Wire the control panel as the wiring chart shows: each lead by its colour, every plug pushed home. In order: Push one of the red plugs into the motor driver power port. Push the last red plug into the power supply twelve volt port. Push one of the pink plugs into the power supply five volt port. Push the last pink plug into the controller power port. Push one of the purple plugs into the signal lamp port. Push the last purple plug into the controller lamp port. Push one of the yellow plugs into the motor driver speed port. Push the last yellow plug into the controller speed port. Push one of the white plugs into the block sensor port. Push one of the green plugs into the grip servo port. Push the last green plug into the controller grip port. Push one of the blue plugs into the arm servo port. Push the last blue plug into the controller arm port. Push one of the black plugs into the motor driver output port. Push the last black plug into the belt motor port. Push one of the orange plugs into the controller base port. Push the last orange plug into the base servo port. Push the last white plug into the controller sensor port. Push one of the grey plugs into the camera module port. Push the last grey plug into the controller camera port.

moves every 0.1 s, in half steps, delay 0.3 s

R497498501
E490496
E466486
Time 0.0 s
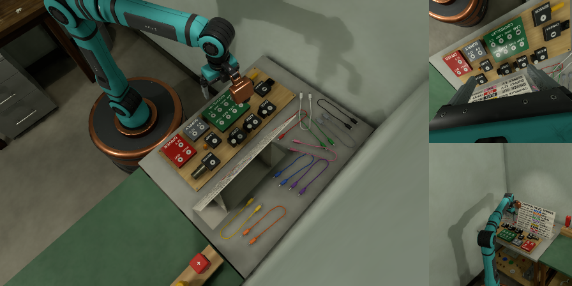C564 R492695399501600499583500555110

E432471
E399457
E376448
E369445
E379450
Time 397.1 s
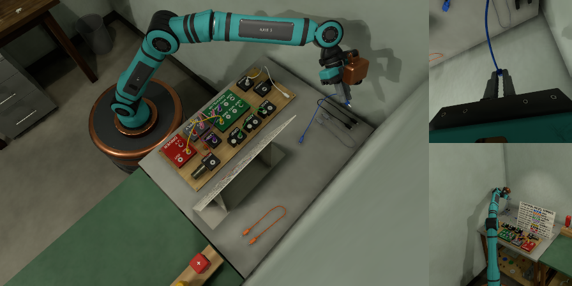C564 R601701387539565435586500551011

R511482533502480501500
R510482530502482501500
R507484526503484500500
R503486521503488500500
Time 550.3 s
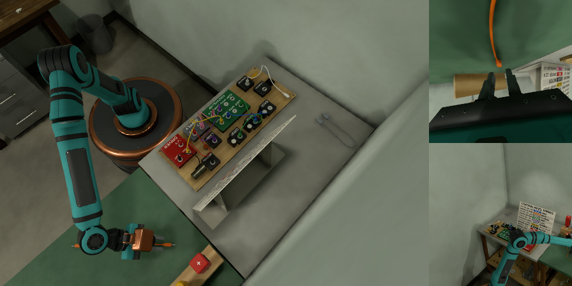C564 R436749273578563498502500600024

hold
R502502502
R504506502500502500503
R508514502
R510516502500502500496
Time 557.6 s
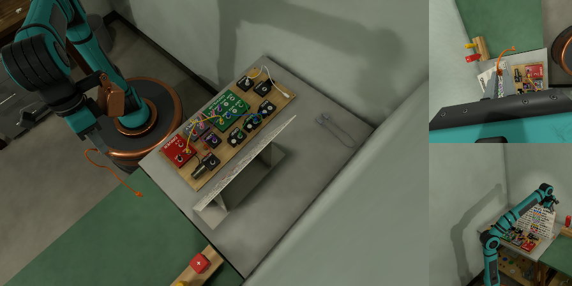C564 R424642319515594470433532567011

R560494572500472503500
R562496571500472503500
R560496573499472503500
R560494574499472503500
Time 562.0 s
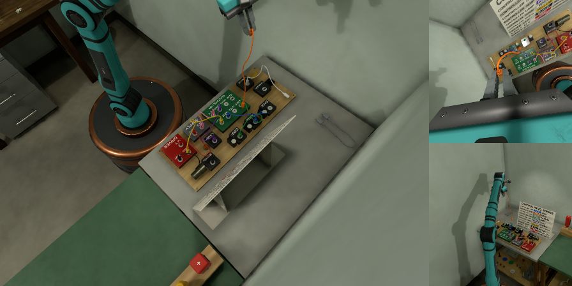C564 R517642410529595491415521452011

R554516516497490501500
R554516512497490501500
R554518510500490500500
R552516510500490500500
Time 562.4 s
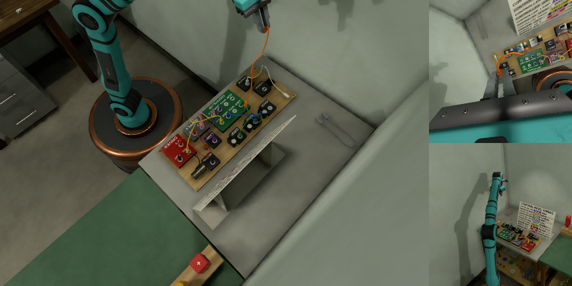C564 R528645414528596493419520445011

R552516511500492500500
R550514510497492500500
R551516509497492500500
R548516508497492500500
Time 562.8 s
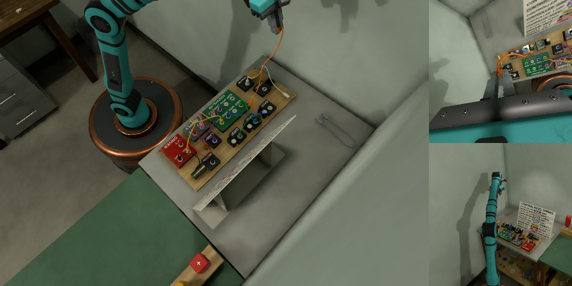C564 R538649416528596494422519440011

R545518506499492502500
R540518505497494503500
R537518506496494502500
R533518505496496502500
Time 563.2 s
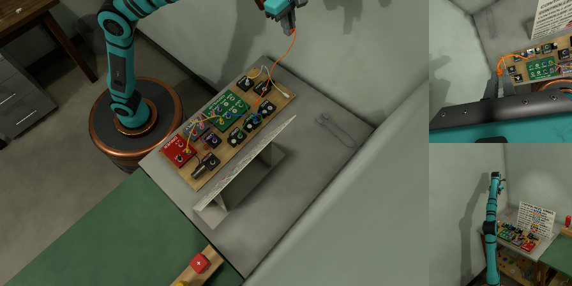C564 R548652418528596494425517436011

R528518501494498503500
R525520499494498503500
R523520499493500505500
R518520498493500505500
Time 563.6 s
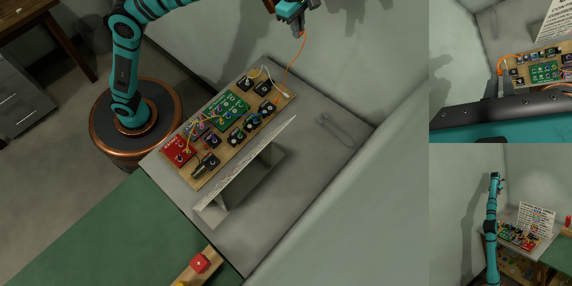C564 R555656419526596493427515433011

R517518497493500504500
R517520497495500506500
R518522498493500507500
R517520499493500507500
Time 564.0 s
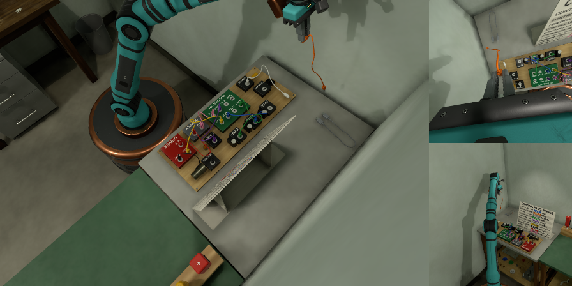C564 R560660418524597489427510432011

R515516498493500504500
R513514498494500503500
R511514497494500503500
R508510500
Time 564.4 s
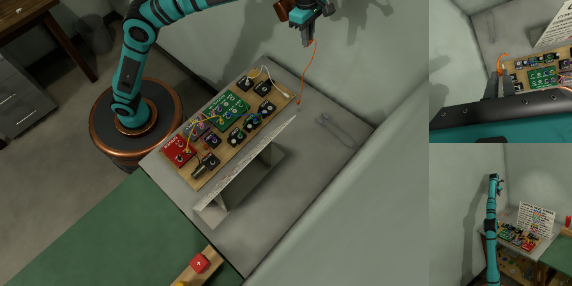C564 R564664418519597485427504432011

R507506498
R503504500499500501500
R501502499
hold
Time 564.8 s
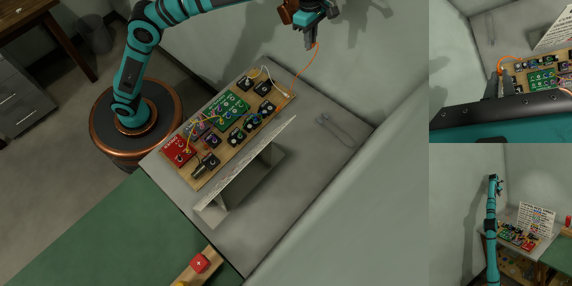C564 R566667417518597482427501432011

hold
hold
hold
hold
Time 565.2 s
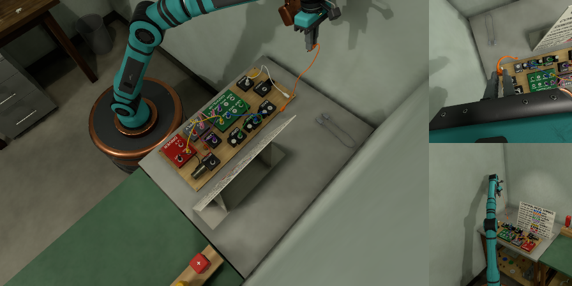C564 R567668417517597482427500432011

hold
hold
R496496502
hold
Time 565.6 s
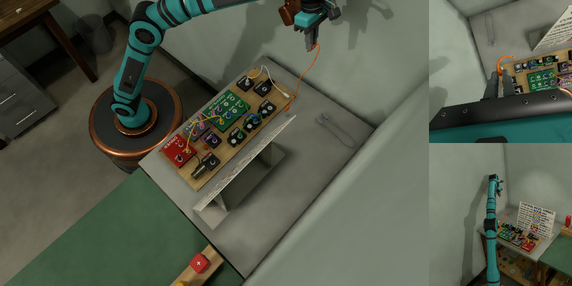C564 R567668417517597482427500432011

hold
hold
hold
hold
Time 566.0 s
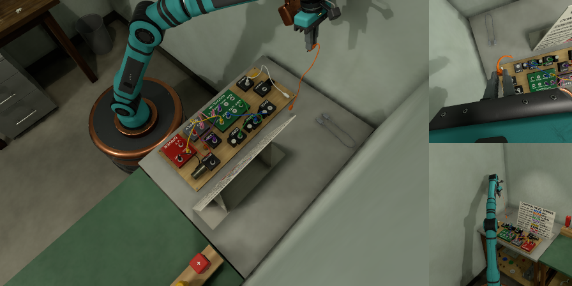C564 R567668417517597482427500432011

hold
hold
hold
hold
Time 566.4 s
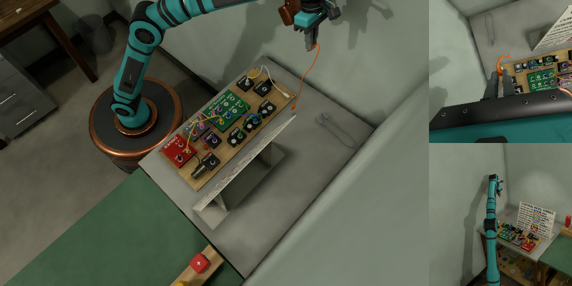C564 R567668417517597482427500432011

hold
hold
hold
hold
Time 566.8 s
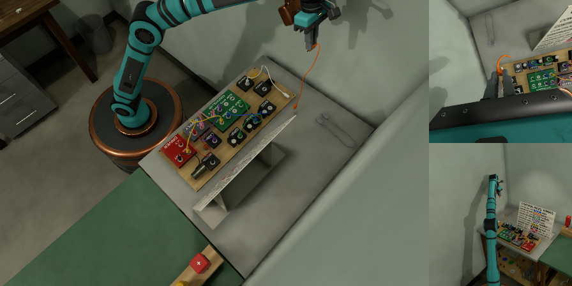C564 R567668417517597482427500432011

hold
hold
hold
hold
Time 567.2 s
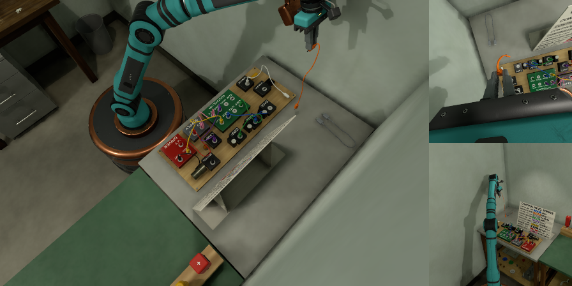C564 R567668417517597482427500432011

hold
hold
hold
hold
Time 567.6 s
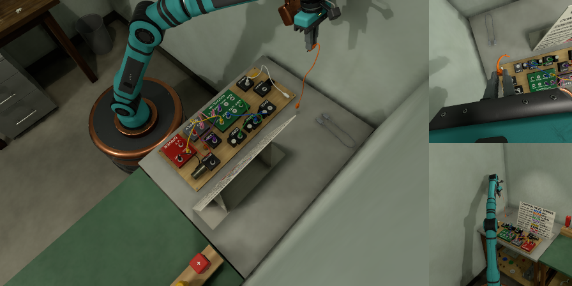C564 R567668417517597482427500432011

hold
hold
hold
hold
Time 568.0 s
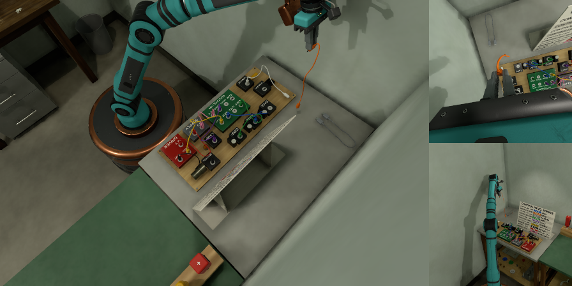C564 R567668417517597482427500432011

hold
hold
hold
hold
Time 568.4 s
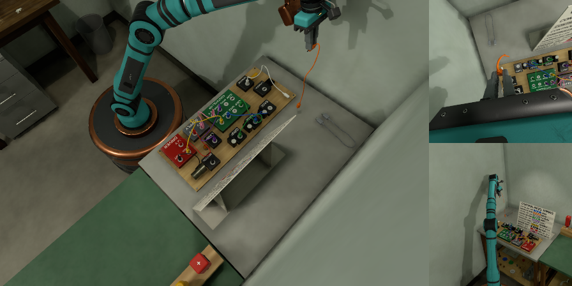C564 R567668417517597482427500432011

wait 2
R497498500
R500502500
R504506501
R507510501
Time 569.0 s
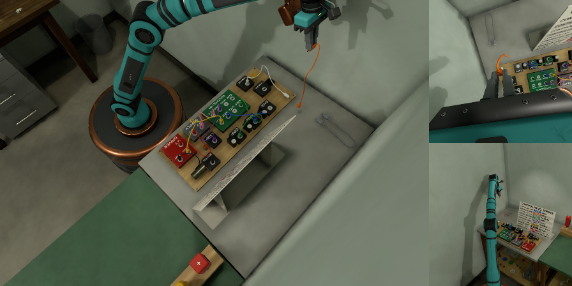C564 R567668417517597482427500432011

R510512504
R510516504
R513516504
R513518504
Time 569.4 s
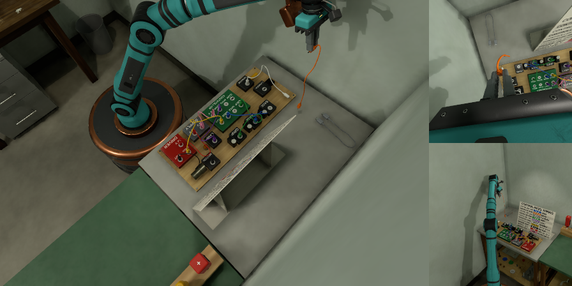C564 R568670417517597482427500432011

R511516502
R509518503
R507516501
R504516501
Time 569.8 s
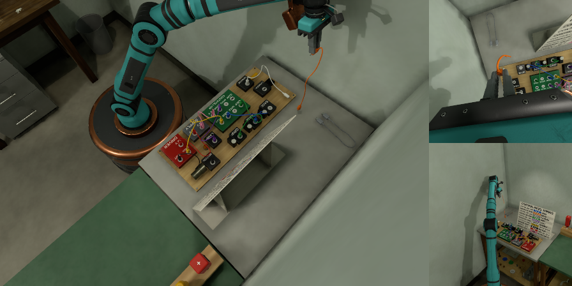C564 R571674418517597482427500432011

R500516500
R493518502
R485518502499500499500
R477516504
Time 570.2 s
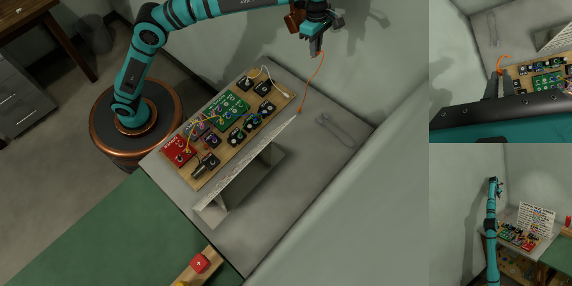C564 R573677418517597482427500432011

R468514503
R462514503499500499500
R456512500497502497500
R453512503
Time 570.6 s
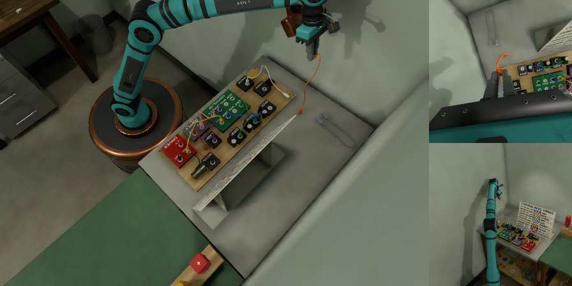C564 R571681418517597481427500432011

R452514505497500497500
R452516505497500497500
R452520502497500497500
R450524501497500497500
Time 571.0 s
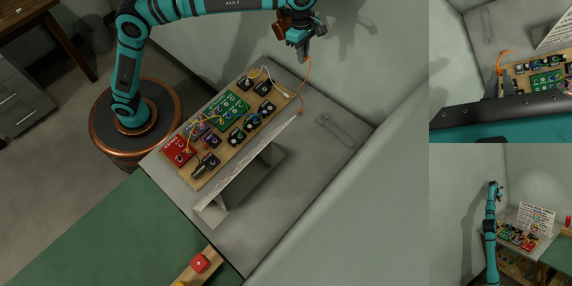C564 R563684418519596479426500433011

R449528499496500496500
R446530499494500495500
R446532499494500495500
R446534499496500496500
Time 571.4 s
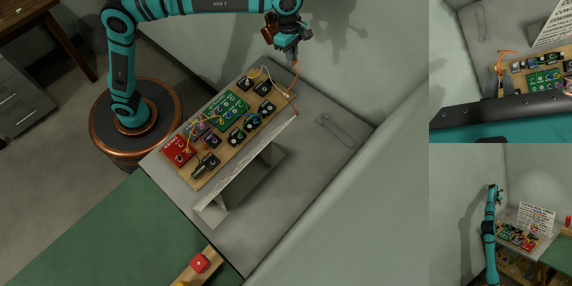C564 R555689419520595477426500432011

R446534499496500496500
R446532499494500495500
R446532499494500495500
R449532499494500495500
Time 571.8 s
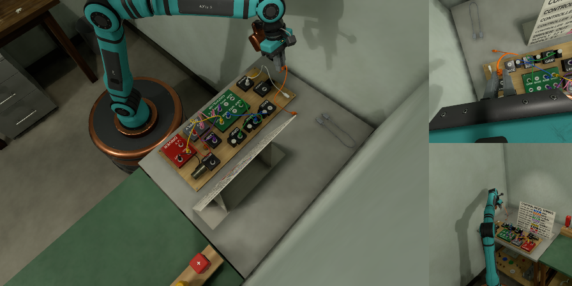C564 R546696418523594474426500432011

R449532496494500495500
R449532496494500495500
R446530494494500495500
R447530492494498495500
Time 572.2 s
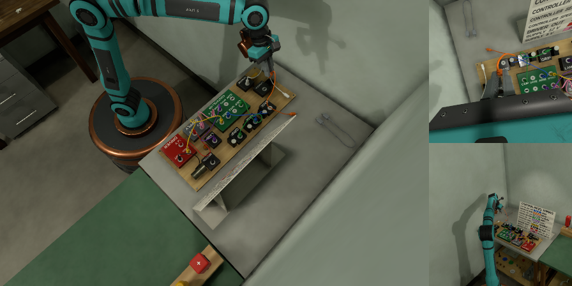C564 R537702418527592471426500432011

R446530491493498493500
R447530489493498493500
R446530490493500493500
R447530489493500493500
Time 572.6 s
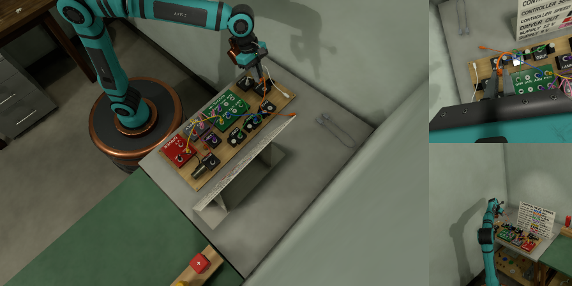C564 R527708417530590467427500432011

R449530490493500493500
R450530489493498493500
R452532490493498493500
R456534488493498493500
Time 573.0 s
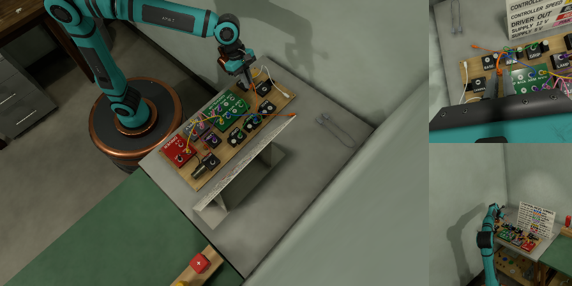C564 R519714415534587464427500432011

R462536488493500493500
R467536488493500493500
R472538489493498493500
R473536491493498493500
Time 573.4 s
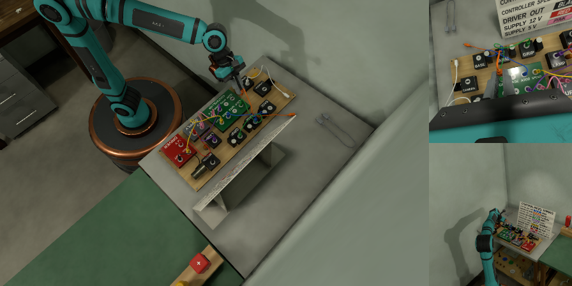C564 R510721413538583460428500431011

R476536493494498494500
R480534495496498496500
R487532496497500497500
R494530497
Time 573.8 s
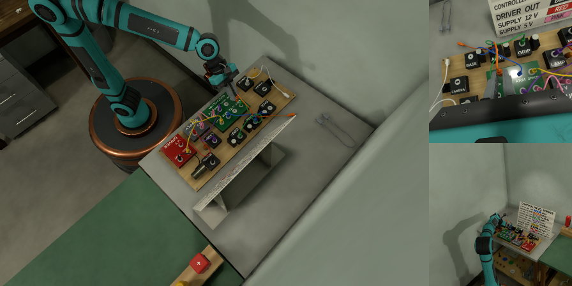C564 R506728411542580457428500430011

R497526500
R499524501
R497516500
R497510500
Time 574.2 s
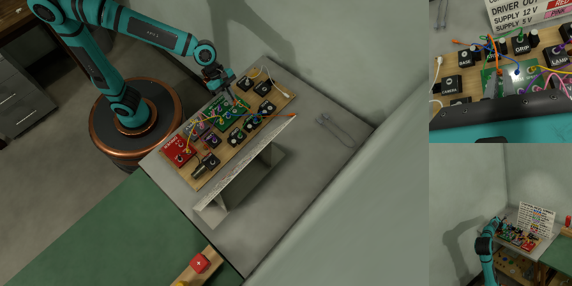C564 R503735410544578455429500430011

hold
hold
hold
R497504500499500499500
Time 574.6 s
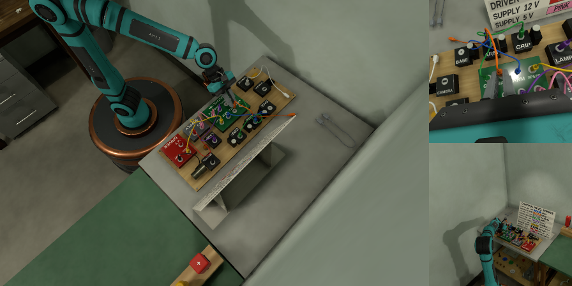C564 R504738410544578455429500430011

R497508500
R499514501497498497500
R499512501497498497500
R499510501
R497506500
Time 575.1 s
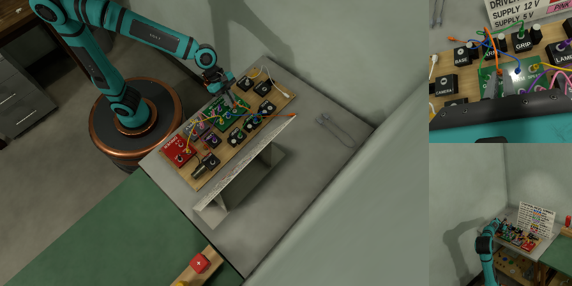C564 R503739410544578455428500430011

R497504500
R497502500
R497502500
R497502500
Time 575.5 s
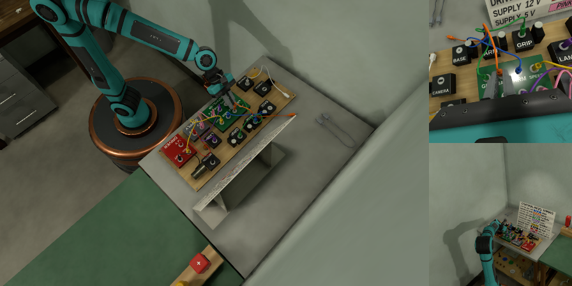C564 R504741410545577454429500430011

hold
hold
hold
hold
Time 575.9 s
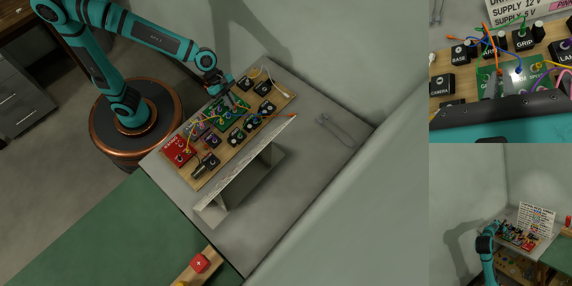C564 R504742410546576454429500429011

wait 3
R496502501
hold
R499504501
R499504501
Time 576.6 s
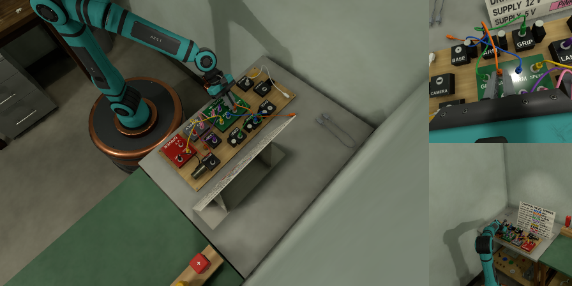C564 R504742410546576454429500429011

R499506501
R497506500
R499506501
R499506501
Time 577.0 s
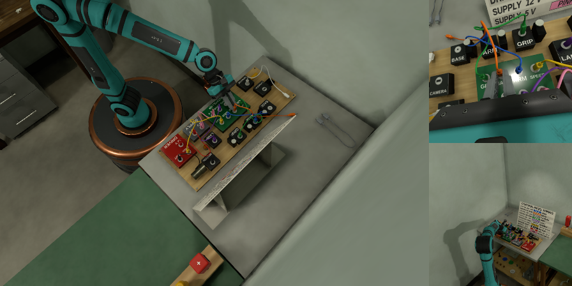C564 R504743410545576454429500430011

R499508501
R499508501
R499510501
R499510501
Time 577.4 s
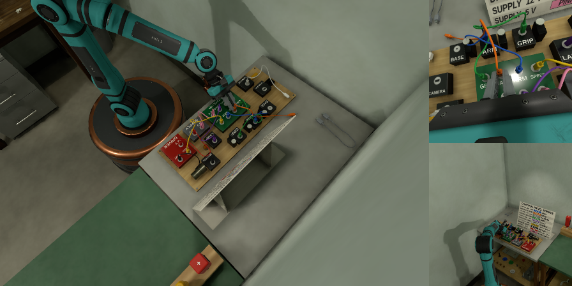C564 R504744410546576454429500430011

R499512501
R499510501
hold
hold
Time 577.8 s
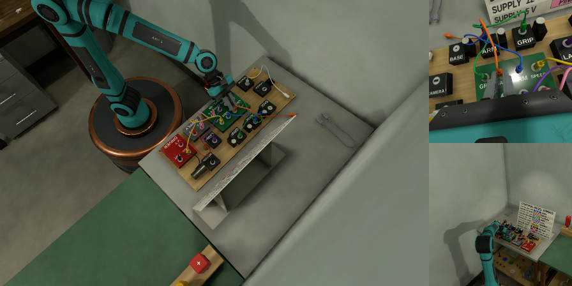C564 R504745410546576453429500430011

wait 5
R499504501
hold
R499502501
R499500501
hold
hold
hold
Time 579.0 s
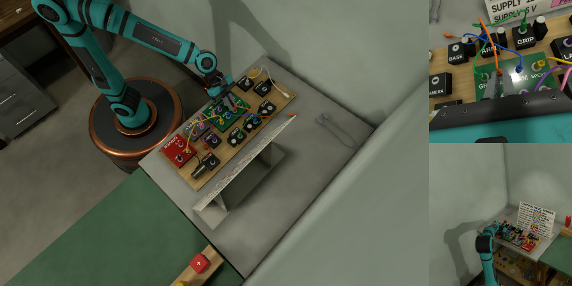C564 R504745410546576454429500430011

hold
hold
hold
hold
R499498501
R499496501
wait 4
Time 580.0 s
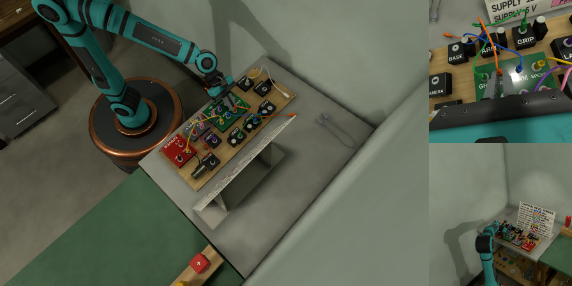C564 R504745410545576454429499430011

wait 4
R499496501501500499514
R499496501501500499507
R497498500
hold
hold
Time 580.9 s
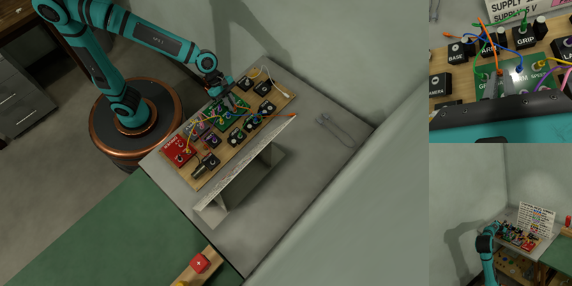C564 R504745410545577454429500430023

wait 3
R497492503
R496484504
R492472509
R487464510
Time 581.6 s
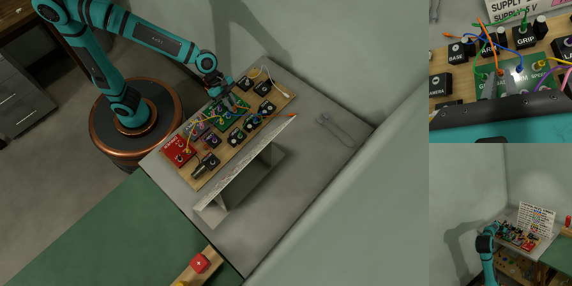C564 R504745410545577454429500430018

R486458511
R484454513
R486456511
R486458511
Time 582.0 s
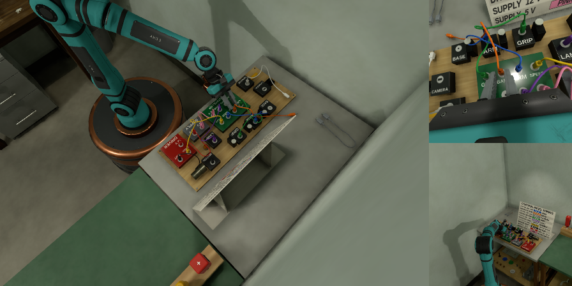C564 R503742410545577454429500430018

R489466509
R492476506
R496486504
hold
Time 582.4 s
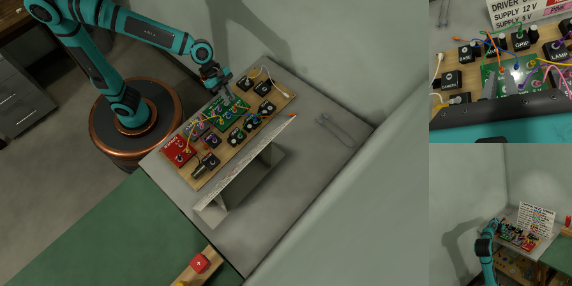C564 R501734413545577454429500430018

hold
R497498500
hold
hold
